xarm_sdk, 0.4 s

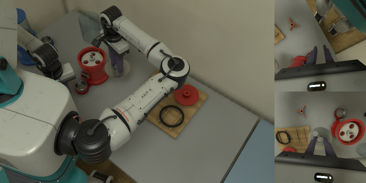R 477 -116 165, -1 -1 -100, 54 84 -1, 34. L 272 31 136, 0 0 -100, -75 67 0, 28. Base. Camera -147 -428 996, 53 19 -83, 33 -94 0
right.set_servo_cartesian([477.4, -115.6, 165.0, -179.4, -0.1, 147.6])
right.set_gripper_position(227)
left.set_servo_cartesian([272.5, 30.8, 135.8, -179.9, 0.0, -131.8])
left.set_gripper_position(183)
base.move(0.0, 0.0, 0.0)

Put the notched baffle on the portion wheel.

right.set_servo_cartesian([499.7, -33.0, 192.6, -180.1, -0.1, 130.4])
right.set_gripper_position(164)
left.set_servo_cartesian([272.4, 30.9, 135.8, -179.9, 0.0, -131.8])
